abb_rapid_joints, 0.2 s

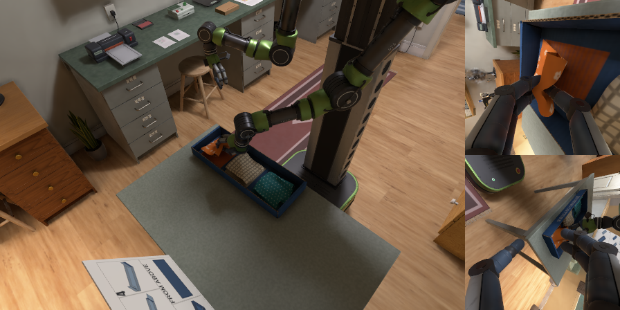R joints 60 -2 108 6 -111 -128, 303 -431 155, 25 70 -67, 23 63 74, 57, tips 0 -38 145, 12 37 146, -12 36 146. L joints -35 23 58 9 -73 -49, 520 -207 61, 11 -78 -62, -8 61 -79, 0, tips 0 8 147, 12 -7 147, -12 -7 148. Torso joints 754. Base. Camera 996 438 950, -41 -50 -77, -72 69 -7
T_ROB_R: MoveAbsJ [60.5,-1.6,107.5,6.3,-110.7,-128.4], vmax, fine, tool0;
T_ROB_R: g_MoveTo 57.0;
T_ROB_R: Set_thumb [0.0,-37.6,145.0];
T_ROB_R: Set_index [11.5,36.5,146.1];
T_ROB_R: Set_middle [-11.5,36.5,146.2];
T_ROB_L: MoveAbsJ [-35.2,23.1,57.9,8.9,-72.9,-49.2], vmax, fine, tool0;
T_ROB_L: g_MoveTo 0.0;
T_ROB_L: Set_thumb [0.0,7.8,147.1];
T_ROB_L: Set_index [11.5,-6.7,146.9];
T_ROB_L: Set_middle [-11.5,-6.7,148.3];
Set_torso [754.4];
Set_base [0.0,0.0,0.0];

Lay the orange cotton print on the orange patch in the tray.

T_ROB_R: g_MoveTo 57.2;
T_ROB_R: Set_thumb [0.0,-37.5,145.0];
T_ROB_R: Set_index [11.5,36.6,146.0];
T_ROB_R: Set_middle [-11.5,36.6,146.1];
T_ROB_L: MoveAbsJ [-35.8,24.2,56.9,4.1,-76.9,-47.3], vmax, fine, tool0;
T_ROB_L: Set_thumb [0.0,-4.3,142.0];
T_ROB_L: Set_index [11.5,-0.1,144.2];
T_ROB_L: Set_middle [-11.5,4.5,143.8];
